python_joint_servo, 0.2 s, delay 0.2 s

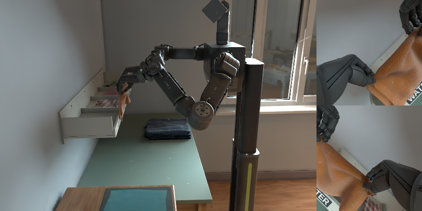R joints 90 18 -91 109 23 -81 87, 565 56 527, 49 9 -87, 85 15 50, 5, tips 14 31 105, 18 49 107, 3 48 107, -11 40 102, -23 41 91. L joints 34 48 -20 126 30 -70 35, 562 229 527, 49 -7 -87, -86 12 -50, 1, tips 12 -30 106, 17 -44 106, 2 -43 106, -10 -37 102, -23 -40 92. Torso joints 936. Base. Camera 354 1501 867, 3 -95 -31, -100 -2 -2
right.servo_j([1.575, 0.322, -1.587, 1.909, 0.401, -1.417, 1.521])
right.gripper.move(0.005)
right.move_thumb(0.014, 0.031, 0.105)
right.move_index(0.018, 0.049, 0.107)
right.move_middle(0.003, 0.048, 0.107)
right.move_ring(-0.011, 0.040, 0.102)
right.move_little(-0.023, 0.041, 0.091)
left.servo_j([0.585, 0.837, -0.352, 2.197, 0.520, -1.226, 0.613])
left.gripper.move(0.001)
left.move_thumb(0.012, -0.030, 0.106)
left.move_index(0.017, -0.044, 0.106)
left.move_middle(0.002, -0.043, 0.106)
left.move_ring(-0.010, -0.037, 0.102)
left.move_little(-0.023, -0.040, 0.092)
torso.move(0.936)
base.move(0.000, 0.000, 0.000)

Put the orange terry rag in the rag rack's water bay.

right.servo_j([1.567, 0.320, -1.590, 1.909, 0.390, -1.417, 1.525])
right.gripper.move(0.000)
right.move_thumb(0.015, 0.054, 0.095)
right.move_index(0.017, 0.033, 0.101)
right.move_middle(0.004, 0.039, 0.102)
right.move_ring(-0.010, 0.040, 0.102)
right.move_little(-0.023, 0.042, 0.091)
left.servo_j([0.576, 0.837, -0.356, 2.196, 0.511, -1.216, 0.617])
left.gripper.move(0.000)
left.move_thumb(0.015, -0.056, 0.095)
left.move_index(0.016, -0.029, 0.099)
left.move_middle(0.004, -0.036, 0.102)
left.move_ring(-0.009, -0.036, 0.101)
torso.move(0.932)
